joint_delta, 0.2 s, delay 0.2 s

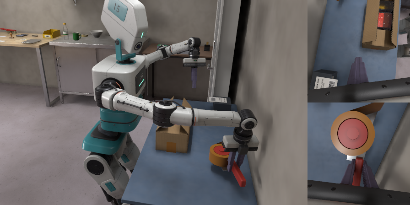R joints 92 29 -98 42 -74 87 -93, 616 -289 69, -4 16 -99, 96 26 0, 22. L joints 93 69 -69 112 -69 95 -27, 410 260 215, 9 -33 -94, -96 -27 1, 0. Torso joints 324. Base. Camera 454 -1220 773, -18 89 -42, 98 20 1

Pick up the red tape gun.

R577480517457509595495478 L500501500501500499500501 B500500500
